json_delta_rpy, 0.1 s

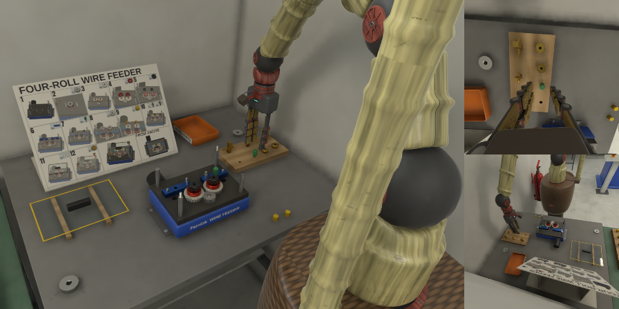R 642 -146 86, 0 0 -100, -97 -23 0, 39. Base. Camera -198 441 726, 71 -42 -57, -46 -88 8

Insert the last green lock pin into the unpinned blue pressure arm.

{"arm": {"position": {"x": -1.0, "y": -0.6, "z": -4.3}}}
